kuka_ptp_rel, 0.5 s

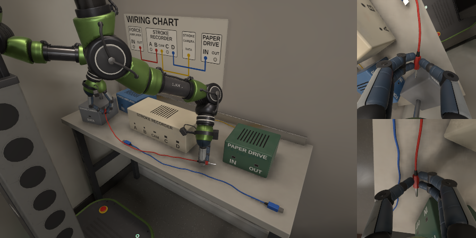R joints 29 -2 68 -31 -92 -46, 300 -406 29, 0 0 -100, 92 40 0, 7, tips 0 -13 144, 12 12 146, -12 10 146. L joints -40 -16 97 1 -112 2, 262 69 109, 14 -10 -99, -78 60 -17, 6, tips 0 13 144, 12 -10 145, -12 -10 145. Torso joints 820. Base. Camera -225 -684 561, 69 50 -52, 58 -82 -2

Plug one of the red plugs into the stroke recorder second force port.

R: PTP_REL {A1 -0.09, A2 -0.32, A3 0.90, A4 0.02, A5 -0.54, A6 -0.23}
R: GRIP(0.0)
L: GRIP(0.0)
